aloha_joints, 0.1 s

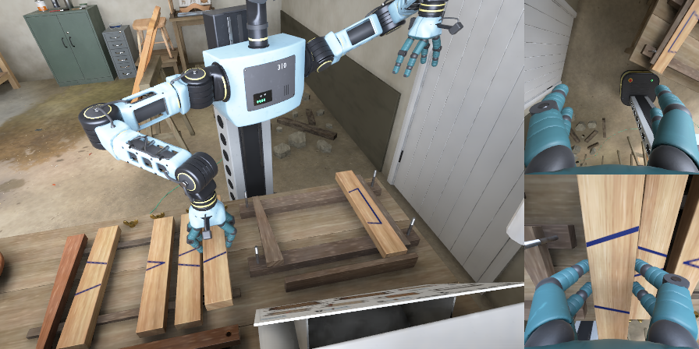R joints 77 85 -84 115 86 -84 142, 399 -383 95, 0 0 -100, -38 -93 0, 51, tips 19 -33 130, 19 34 131, -19 34 131, -19 -33 131. L joints 140 68 -106 102 -65 116 -53, 390 336 372, 0 0 -100, 0 -100 0, 112, tips 19 66 131, 19 -66 131, -19 -66 131, -19 66 131. Torso joints 579. Base. Camera 880 -508 676, -68 40 -62, 54 84 -6
[2.443, 1.187, -1.849, 1.783, -1.127, 2.019, -0.917, 1.00, 0.019, 0.066, 0.131, 0.019, -0.066, 0.131, -0.019, -0.066, 0.131, -0.019, 0.066, 0.131, 1.340, 1.489, -1.458, 2.002, 1.504, -1.469, 2.474, 0.46, 0.019, -0.033, 0.130, 0.019, 0.034, 0.131, -0.019, 0.034, 0.131, -0.019, -0.033, 0.131, 0.579, 0.000, 0.000, 0.000]

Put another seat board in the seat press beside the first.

[2.442, 1.187, -1.849, 1.783, -1.127, 2.018, -0.918, 1.00, 0.019, 0.066, 0.131, 0.019, -0.066, 0.131, -0.019, -0.066, 0.131, -0.019, 0.066, 0.131, 1.413, 1.491, -1.366, 2.038, 1.582, -1.618, 2.331, 0.32, 0.019, -0.006, 0.122, 0.019, -0.009, 0.113, -0.019, -0.010, 0.113, -0.019, 0.010, 0.112, 0.579, 0.000, 0.000, 0.000]
